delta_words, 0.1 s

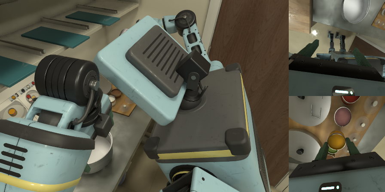R -82 616 989, 0 100 0, 99 0 15, 55. L -94 376 290, 6 98 20, 32 -21 92, 110. Base. Camera 1582, 2 63 78, 100 -4 0

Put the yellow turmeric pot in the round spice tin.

R right 3 up 1 near 1 tipaway 0 close 10 L right 0 B500500500
